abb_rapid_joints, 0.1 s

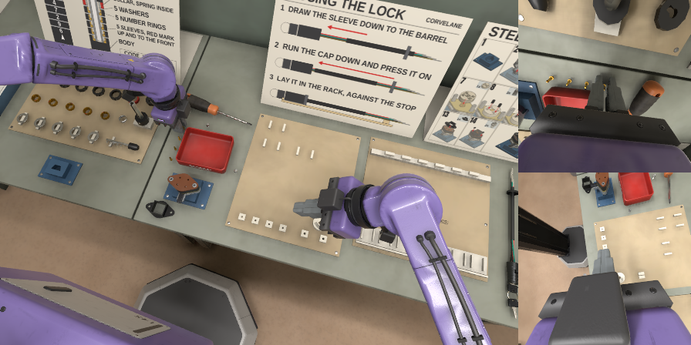R joints 124 86 57 121 -27 -85 -42, 398 -237 176, -5 64 -77, 100 8 0, 0. L joints 119 10 29 85 -29 -55 -32, 552 135 22, 1 0 -100, 100 7 1, 11. Torso joints 707. Base. Camera 218 -217 787, 34 13 -93, 34 -94 0
T_ROB_R: MoveAbsJ [123.9,86.3,57.5,121.0,-26.7,-85.0,-41.8], vmax, fine, tool0;
T_ROB_R: g_MoveTo 0.0;
T_ROB_L: MoveAbsJ [119.0,10.4,29.5,84.8,-28.8,-55.4,-32.0], vmax, fine, tool0;
T_ROB_L: g_MoveTo 10.7;
Set_torso [707.0];
Set_base [0.0,0.0,0.0];

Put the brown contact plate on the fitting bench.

T_ROB_R: MoveAbsJ [123.9,86.4,57.5,121.1,-26.8,-85.0,-41.7], vmax, fine, tool0;
T_ROB_L: MoveAbsJ [124.0,11.1,30.2,88.2,-26.7,-57.9,-30.6], vmax, fine, tool0;
Set_base [0.1,0.1,0.0];
